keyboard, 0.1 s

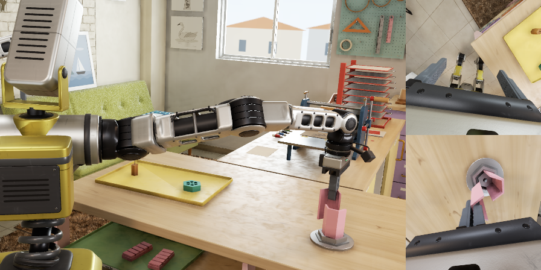R 377 452 1154, 0 100 1, -52 0 -86, 3. L -488 273 1390, 0 100 0, 98 0 19, 110. Base. Camera 569, 1 25 97, 100 -4 0

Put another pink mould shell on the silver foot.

R> d2 f3 s4
